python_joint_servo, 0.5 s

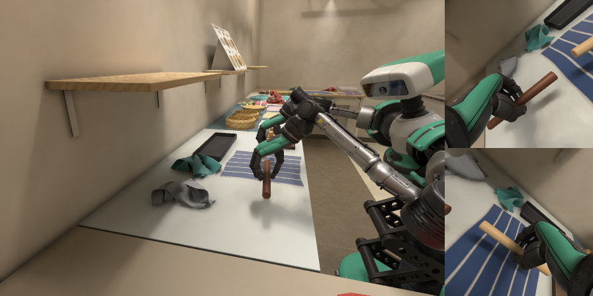R joints 117 24 -77 99 61 -93 70, 601 -1 90, 1 0 -100, 100 0 1, 19, tips 15 30 124, 22 64 125, 4 64 125, -12 62 122, -28 62 109. L joints 95 65 -51 114 67 -87 41, 583 261 90, 0 0 -100, -100 1 0, 18, tips 15 -30 124, 21 -64 125, 4 -63 125, -12 -61 122, -28 -60 109. Torso joints 80. Base. Camera 538 941 406, 25 -91 -33, -97 -26 0
right.servo_j([2.037, 0.423, -1.343, 1.724, 1.062, -1.626, 1.230])
right.gripper.move(0.019)
right.move_thumb(0.015, 0.030, 0.124)
right.move_index(0.022, 0.064, 0.125)
right.move_middle(0.004, 0.064, 0.125)
right.move_ring(-0.012, 0.062, 0.122)
right.move_little(-0.028, 0.062, 0.109)
left.servo_j([1.656, 1.142, -0.886, 1.996, 1.177, -1.527, 0.724])
left.gripper.move(0.018)
left.move_thumb(0.015, -0.030, 0.124)
left.move_index(0.021, -0.064, 0.125)
left.move_middle(0.004, -0.063, 0.125)
left.move_ring(-0.012, -0.061, 0.122)
left.move_little(-0.028, -0.060, 0.109)
torso.move(0.080)
base.move(0.000, 0.000, 0.000)

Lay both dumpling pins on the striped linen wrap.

right.servo_j([2.037, 0.427, -1.341, 1.729, 1.063, -1.627, 1.231])
right.gripper.move(0.004)
right.move_thumb(0.014, 0.040, 0.121)
right.move_index(0.021, 0.059, 0.124)
right.move_middle(0.004, 0.063, 0.124)
right.move_ring(-0.012, 0.058, 0.121)
left.servo_j([1.659, 1.140, -0.885, 1.999, 1.177, -1.532, 0.727])
left.gripper.move(0.004)
left.move_thumb(0.015, -0.040, 0.121)
left.move_index(0.021, -0.059, 0.123)
left.move_middle(0.004, -0.059, 0.123)
left.move_ring(-0.013, -0.059, 0.121)
base.move(-0.014, -0.015, 0.000)
